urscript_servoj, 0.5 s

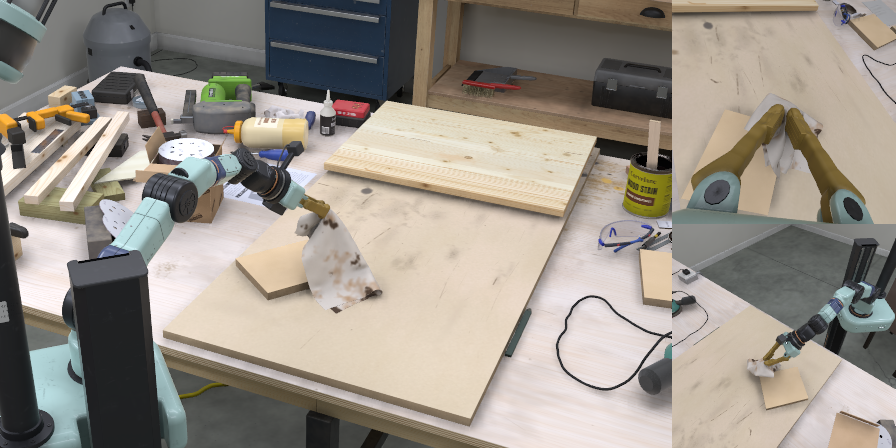R joints 50 53 53 -43 33 -124, 352 -475 176, 17 -78 -61, -98 -21 1, 3. Torso joints 728. Camera -1238 141 1077, 81 -33 -48, -37 -93 2
servoj([0.8678, 0.9198, 0.9188, -0.7590, 0.5807, -2.1687])
rq_move(248)
set_torso([0.728])

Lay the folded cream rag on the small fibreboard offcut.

servoj([0.7389, 0.9842, 0.9293, -0.8004, 0.5078, -2.1284])
rq_move(241)
